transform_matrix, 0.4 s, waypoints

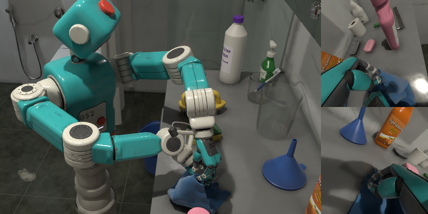R 440 129 24, -3 36 -93, 97 22 5, 0, tips 10 28 80, 12 35 81, 4 29 43, -6 27 38, -14 27 35. L 473 41 125, -18 -27 -95, -98 0 18, 0, tips 8 -26 81, 11 -36 82, 4 -30 42, -6 -28 37, -14 -28 34. Camera 789 -336 654, -62 53 -58, 65 76 1
right matrix: -0.226 0.974 -0.034 0.440 0.906 0.223 0.361 0.129 0.359 0.051 -0.932 0.024; gripper: 0.000; thumb: 0.010 0.028 0.080; index: 0.012 0.035 0.081; middle: 0.004 0.029 0.043; ring: -0.006 0.027 0.038; little: -0.014 0.027 0.035
left matrix: 0.048 -0.983 -0.178 0.473 -0.964 0.001 -0.265 0.041 0.261 0.184 -0.948 0.125; gripper: 0.000; thumb: 0.008 -0.026 0.081; index: 0.011 -0.036 0.082; middle: 0.004 -0.030 0.042; ring: -0.006 -0.028 0.037; little: -0.014 -0.028 0.034

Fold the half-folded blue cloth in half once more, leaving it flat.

right matrix: -0.226 0.974 -0.035 0.441 0.906 0.223 0.360 0.130 0.358 0.049 -0.932 0.019; thumb: 0.010 0.029 0.082; index: 0.011 0.033 0.082; middle: 0.004 0.029 0.049; ring: -0.007 0.027 0.043; little: -0.013 0.026 0.039
left matrix: 0.048 -0.983 -0.179 0.474 -0.964 0.001 -0.265 0.042 0.261 0.185 -0.948 0.125; thumb: 0.012 -0.039 0.076; index: 0.012 -0.026 0.077
